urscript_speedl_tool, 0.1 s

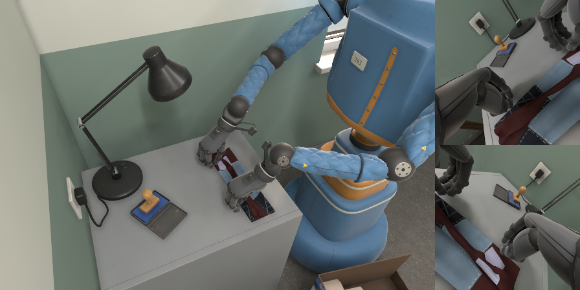R -12 794 733, -3 100 -2, -83 -4 -56, 6, tips 17 35 124, 24 57 125, 6 57 125, -14 58 121. L 70 794 570, -4 100 -1, 96 4 28, 0, tips 17 -41 122, 24 -55 123, 6 -56 124, -14 -58 121. Camera 824, 0 69 72, 100 -1 0

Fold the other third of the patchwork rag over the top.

speedl(in_tool([0.010, -0.046, 0.015, -0.08, -0.01, -0.01]), a=5) # right
rq_move(245) # right
set_thumb([0.000, 0.000, 0.000]) # right
set_index([-0.002, 0.015, -0.005]) # right
set_middle([0.000, 0.000, 0.000]) # right
set_ring([0.000, 0.000, 0.000]) # right
speedl(in_tool([0.003, 0.049, 0.017, 0.06, 0.03, 0.00]), a=5) # left
rq_move(255) # left
set_thumb([0.013, -0.076, -0.024]) # left
set_index([-0.003, 0.051, -0.010]) # left
set_middle([0.000, 0.023, -0.007]) # left
set_ring([0.000, 0.000, 0.000]) # left
